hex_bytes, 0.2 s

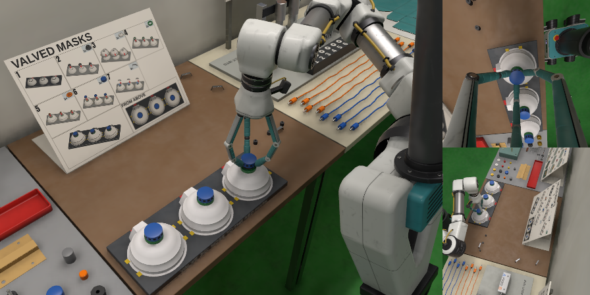R 63 628 662, -3 100 1, 8 1 -100, 28, tips 0 -20 198, 19 11 199, -17 11 199. Base. Camera 719, 0 67 74, 100 0 0

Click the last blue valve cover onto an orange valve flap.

8037FA845800800800EC3800800800800800800800800800800800800
